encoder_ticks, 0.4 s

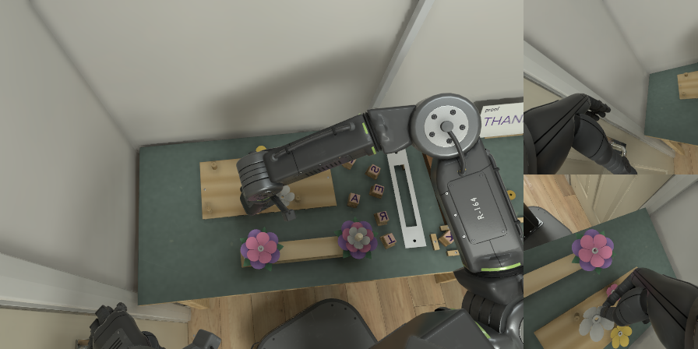R joints 115 13 -118 97 108 -68 -9, 460 -34 161, 1 -63 -78, 13 77 -62, 0, tips 13 34 104, 14 43 106, 5 37 57, -8 35 51, -18 34 46. L joints 27 137 14 137 117 -68 66, 328 269 388, 0 0 -100, -94 -34 0, 81, tips 13 10 103, 18 -89 104, 3 -90 105, -11 -90 102, -24 -88 86. Torso joints 705. Base. Camera 246 120 979, 32 -19 -93, -51 -86 0
3359,2196,708,3155,3272,1275,1945,0,13,34,104,14,43,106,5,37,57,-8,35,51,-18,34,46,2352,3602,2205,3604,3380,1271,2802,81,13,10,103,18,-89,104,3,-90,105,-11,-90,102,-24,-88,86,705,0,0,2048

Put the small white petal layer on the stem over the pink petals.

3379,2069,716,3120,3330,1280,2227,0,14,39,103,15,38,104,5,37,58,-8,35,51,-17,34,47,2352,3602,2206,3603,3381,1271,2801,81,13,10,103,18,-89,104,3,-90,105,-11,-90,102,-24,-88,86,705,0,0,2048
